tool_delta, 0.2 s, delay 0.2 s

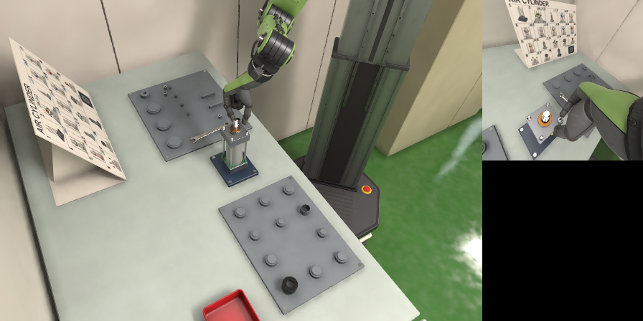R 16 720 745, 7 94 -33, -82 24 52, 9, tips 15 29 125, 15 64 125, 6 43 74, -10 40 66. Base. Camera 881, 2 77 64, 100 -3 0

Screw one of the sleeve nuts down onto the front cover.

R500500498500492476501t500501500i500500500m500500500r500500500 B500500500
